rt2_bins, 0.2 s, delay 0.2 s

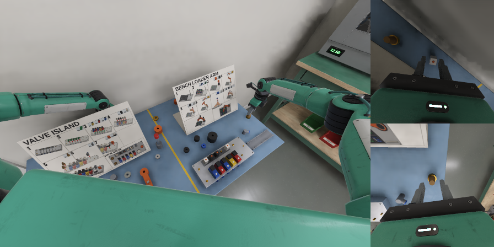R 757 -331 62, 0 0 -100, 76 -65 0, 40. L 551 522 62, 8 20 -98, 93 -37 0, 34. Base. Camera 129 12 716, 58 8 -81, 14 -99 0

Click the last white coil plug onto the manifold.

0 128 128 128 128 128 128 162 128 128 128 128 128 128 176 128 128 128
